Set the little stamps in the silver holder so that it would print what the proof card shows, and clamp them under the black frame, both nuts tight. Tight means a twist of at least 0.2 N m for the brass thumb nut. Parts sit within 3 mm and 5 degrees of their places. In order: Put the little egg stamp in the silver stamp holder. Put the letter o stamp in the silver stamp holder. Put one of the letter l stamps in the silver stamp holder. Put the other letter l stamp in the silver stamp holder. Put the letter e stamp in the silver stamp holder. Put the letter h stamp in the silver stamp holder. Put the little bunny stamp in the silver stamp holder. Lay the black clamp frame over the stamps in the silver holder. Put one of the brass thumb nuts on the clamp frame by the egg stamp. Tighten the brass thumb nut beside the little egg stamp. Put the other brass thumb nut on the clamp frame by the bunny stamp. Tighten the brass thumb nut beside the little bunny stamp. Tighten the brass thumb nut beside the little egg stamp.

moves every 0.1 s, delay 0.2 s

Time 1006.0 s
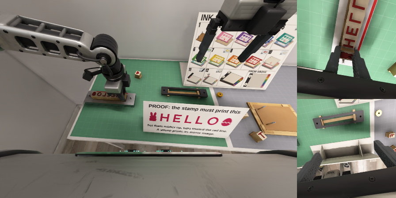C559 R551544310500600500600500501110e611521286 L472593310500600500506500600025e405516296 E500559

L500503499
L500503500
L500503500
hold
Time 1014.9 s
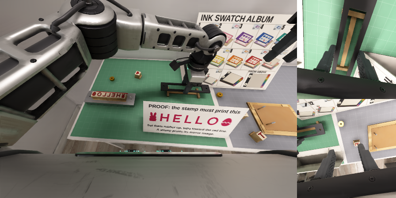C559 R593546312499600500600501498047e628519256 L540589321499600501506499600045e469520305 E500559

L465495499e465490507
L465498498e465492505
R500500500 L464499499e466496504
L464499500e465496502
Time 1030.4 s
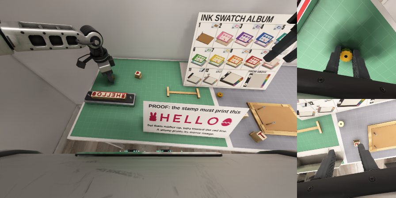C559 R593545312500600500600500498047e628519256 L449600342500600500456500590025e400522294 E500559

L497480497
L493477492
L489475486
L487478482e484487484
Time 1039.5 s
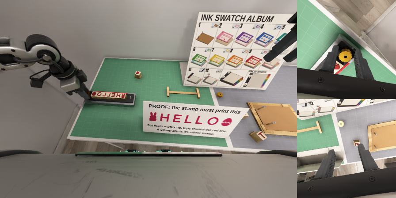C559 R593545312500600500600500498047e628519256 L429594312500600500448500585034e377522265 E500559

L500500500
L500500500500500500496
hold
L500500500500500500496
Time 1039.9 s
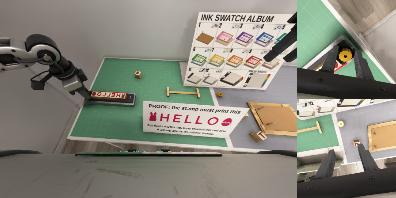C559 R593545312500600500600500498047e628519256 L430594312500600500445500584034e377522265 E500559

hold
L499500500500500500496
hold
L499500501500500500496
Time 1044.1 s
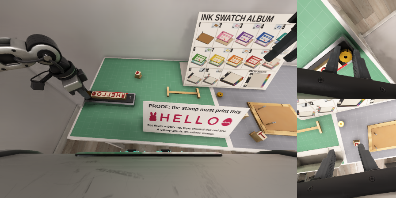C559 R593545312500600500600500498047e628519256 L430594311500600499445500584025e378521265 E500559

hold
L499500501500518500496e499497499
L499500502500536500500
L500499502500542500500
L500499502500543500500
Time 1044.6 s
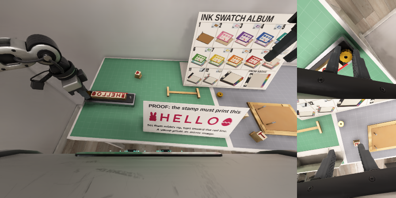C559 R593545312500600500600500498047e628519256 L429594312500600499461500592025e378521265 E500559

L500499502500544499500e501497501
L500499502500544499500
L500499501500543500500
L501500501500540500500
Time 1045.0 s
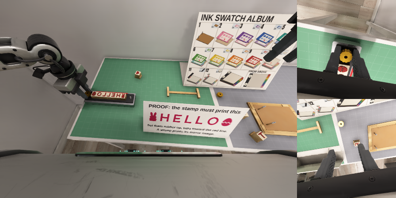C559 R593545312500600500600500498047e628519256 L430594313500600500524500597025e378520266 E500559

L500500501500525500500
L500500500500509500500
hold
hold
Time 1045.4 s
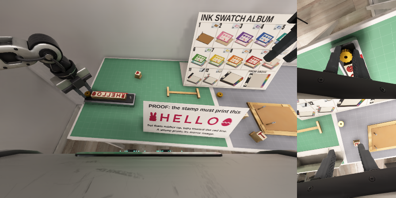C559 R593545312500600500600500498047e628519256 L430594313500600500565500576025e378521266 E500559

L500499500500500500515
L500499500500500500509
L500500500
hold
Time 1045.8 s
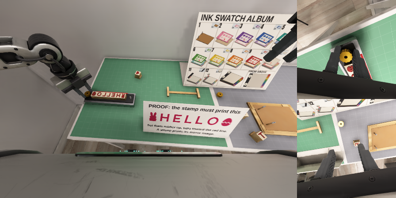C559 R593545312500600500600500498047e628519256 L430594313500600500565500576038e378521266 E500559

L499501499500491500500
L499500498500473500500
L499500498500461500500e500498499
L500500499500457500500
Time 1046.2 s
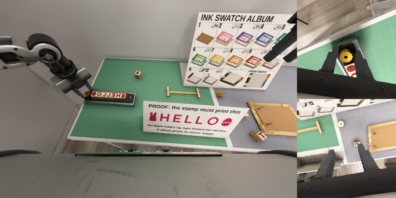C559 R593545312500600500600500498047e628519256 L430594313500600500557500582034e378521266 E500559

L500500499500457500500
L500500498500457500500
L500500498500457500500
L501500498500457500500
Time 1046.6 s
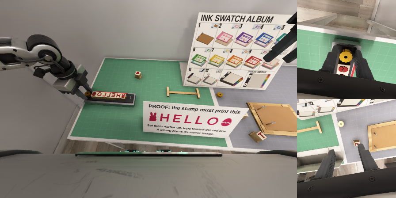C559 R593546312500600500600500498047e628520256 L429594312500600500497500600034e378521265 E500559

L501500499500466500500
L500500499500483500500
hold
hold
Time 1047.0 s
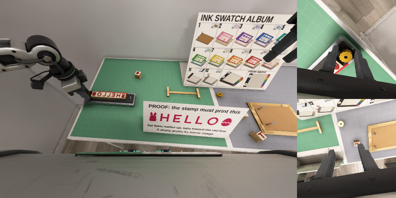C559 R593546312500600500600500498047e628519256 L430594312500600500446500584034e377522265 E500559

L500500501500500500496
hold
L500500500500500500496
hold
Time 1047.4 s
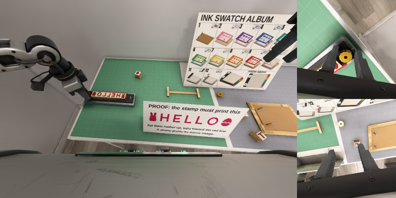C559 R593546312500600500600500498047e628520256 L429594312500600500445500583030e377522265 E500559

L500500500500500500496
hold
L500500500500500500496
hold
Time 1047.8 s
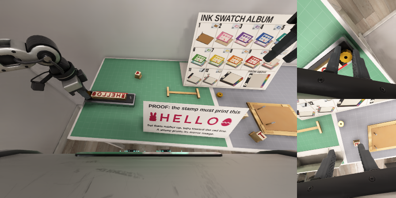C559 R593546312500600500600500498047e628519256 L429594311500600500445500583024e377522265 E500559

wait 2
L500500501500518500500e501496501
L499500502500536500500
L500500502500543500500
L500500502500544500500
L501500502500544500500
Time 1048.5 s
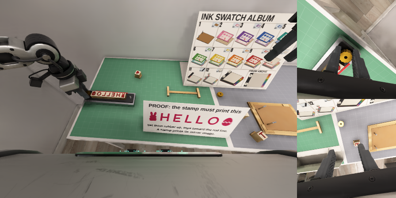C559 R594545312500600500600500498047e628519256 L429593312500600500476500597024e378520265 E500559

L501500501500543500500e501498502
L501500501500543500500
L501500500500541500500
L501500500500526500500
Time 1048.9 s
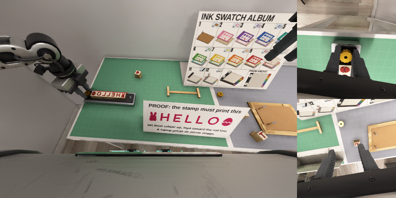C559 R593545312500600500600500498047e628519256 L430593313500600500539500592024e378520266 E500559

hold
hold
hold
L500500499500500500514
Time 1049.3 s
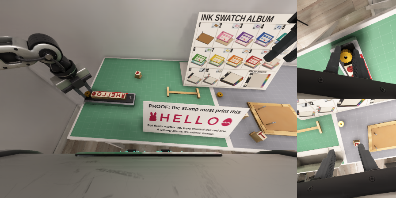C559 R593545312500600500600500498047e628519256 L430594313500600500565500576024e378521266 E500559

L500500499500500500510
hold
hold
L500500499500490500500
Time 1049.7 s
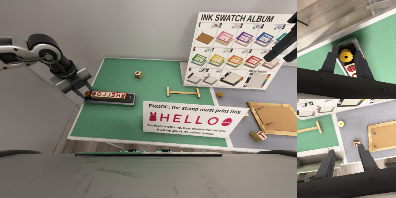C559 R593545312500600500600500498047e628519256 L430594313500600500565500576034e378521266 E500559

L500500499500473500500
L499500498500461500500e499498498
L499500498500457500500
L500499498500457500500
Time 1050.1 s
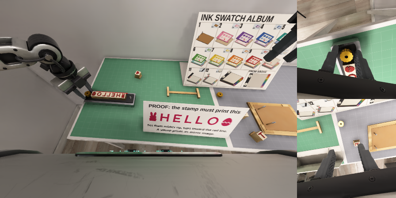C559 R593545312500600500600500498047e628519256 L430594313499600500536500593034e378521266 E500559

L500500498500457500500
L500500499500456500500
L501500499500456500500e500498500
L501500499500466500500
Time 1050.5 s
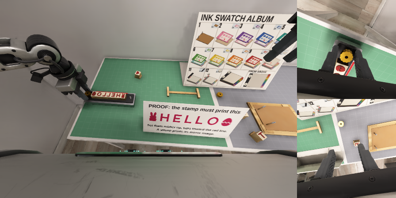C559 R593545312500600500600500498047e628519256 L429594312500600500473500596034e378522265 E500559

L501500500500484500500
hold
hold
L500500500500500500496
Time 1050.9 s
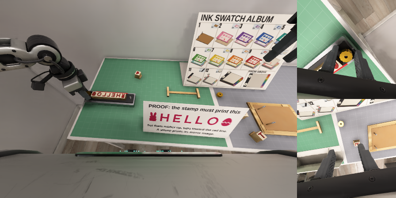C559 R593545312500600500600500498047e628519256 L430594312500600499445500583034e378521265 E500559

hold
L500500500500500500496
hold
L500500500500500500496
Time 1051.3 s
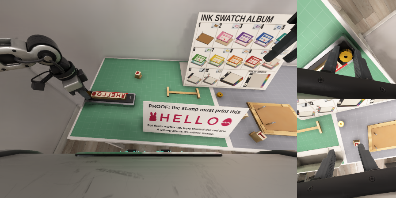C559 R593545312500600500600500498047e628519256 L430594312500600499445500583027e378521265 E500559

hold
L499500500500500500496
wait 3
L499500501500518500500
L499500501500536500500
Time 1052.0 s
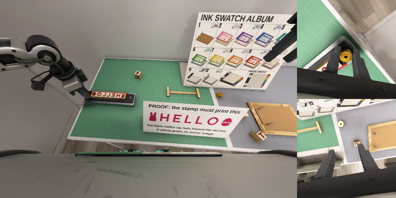C559 R593545312500600500600500498047e628519256 L430594312500600499445500583025e378521265 E500559

L499500502500543500500
L500500502500543500500
L500500502500543500500e502497503
L500500502500544500500
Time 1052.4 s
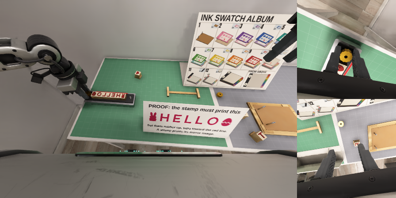C559 R593545312500600500600500498047e628519256 L430594312500600500499500600025e378522265 E500559

L500500502500544500500
L501500501500540500500
L500500501500525500500
L500500500500510500500
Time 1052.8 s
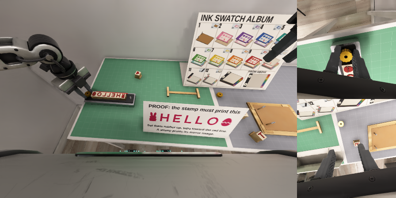C559 R593546312500600500600500498047e628519256 L430594313500600500558500581025e378521266 E500559

hold
hold
L500500500500500500514
L500500500500500500509
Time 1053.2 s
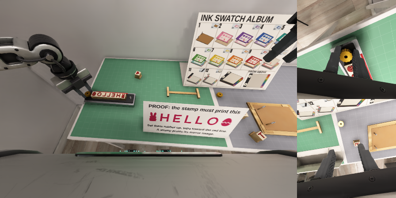C559 R593546312500600500600500498047e628519255 L430594313500600500565500576025e378521266 E500559

hold
hold
L500500500500497500500
L499500499500482500500
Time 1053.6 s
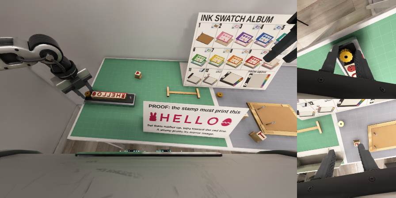C559 R593546312500600500600500498047e628519256 L430594313500600500565500576034e378521266 E500559

L499500498500465500500e500498499
L499499498500458500500
L500499498500457500500
L500500498500457500500
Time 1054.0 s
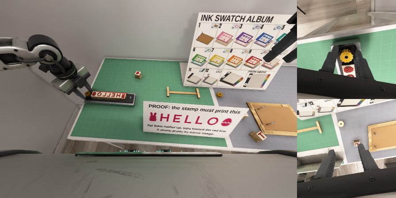C559 R593546312500600500600500498047e628519256 L430594313500600500529500596034e378521266 E500559

L500501498500457500500
L500501498500457500500
L501500499500459500500e501498501
L501500499500474500500
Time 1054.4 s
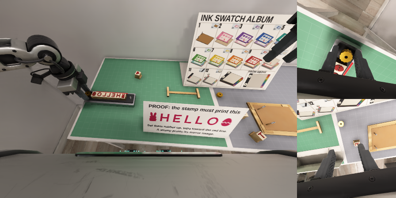C559 R593546312500600500600500498047e628519256 L429594312500600500466500594034e378522265 E500559

hold
L500500500500499500500
hold
L500500500500500500496
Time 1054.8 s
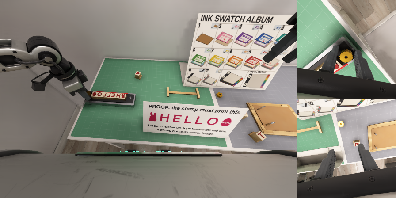C559 R593546312500600500600500498047e628520255 L430595311500600499445500583034e378521265 E500559

hold
L500500500500500500496
hold
L500500500500500500496
hold
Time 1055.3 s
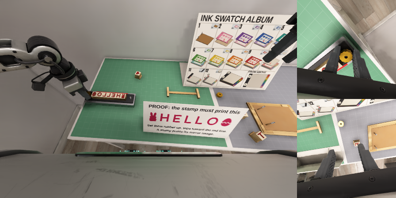C559 R593546312500600500600500498047e628520255 L430595311500600500445500583026e378521265 E500559

L500500500500500500496
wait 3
L499500501500518500500
L499500501500536500500
L500500502500543500500
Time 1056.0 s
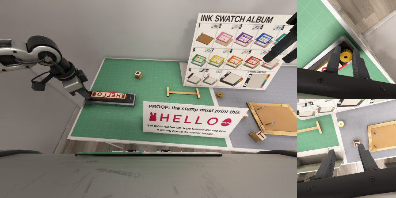C559 R593546312500600500600500498047e628520255 L430595311500600500447500585024e378521265 E500559

L500500502500543500500
L501500502500543500500
L501500501500544500500e502496503
L501500501500544499500
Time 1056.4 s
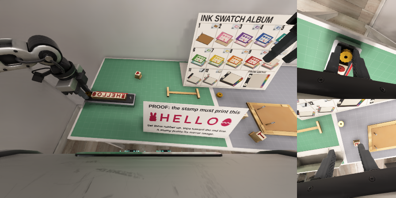C559 R593546312500600500600500498047e628520255 L429595312500600500507500600024e378522266 E500559

L501500501500541499500
L501500500500525500500
L500500499500509500500
L500500499
